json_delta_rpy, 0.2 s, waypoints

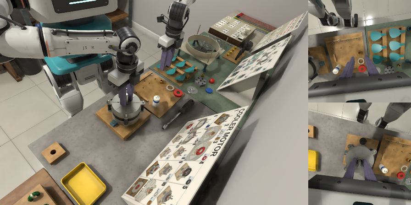R 445 -6 119, 0 0 -100, -26 97 0, 27. L 359 276 120, 0 0 -100, -19 98 0, 40. Base. Camera 815 -254 654, -43 48 -76, 62 77 13

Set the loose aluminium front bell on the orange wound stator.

{"right": {"position": {"x": 0.1, "y": 0.1, "z": -0.4}, "rotation": {"roll": -0.1, "pitch": 0.5, "yaw": -0.5}, "grip": 0.28}, "left": {"position": {"x": 0.8, "y": -0.7, "z": 0.3}}, "base": {"forward": -0.1, "left": 0.1, "turn_left": 0.0}}
